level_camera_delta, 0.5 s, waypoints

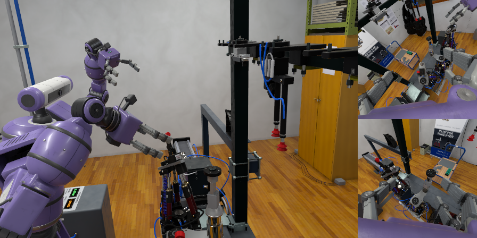R -101 315 853, 59 57 57, 58 20 -79, 110. L -246 163 1318, 70 54 -46, -63 17 -76, 128. Camera 1718, -2 29 96, 100 6 0

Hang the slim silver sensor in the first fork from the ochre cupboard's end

R622648529478499497500 L500500500500500500500
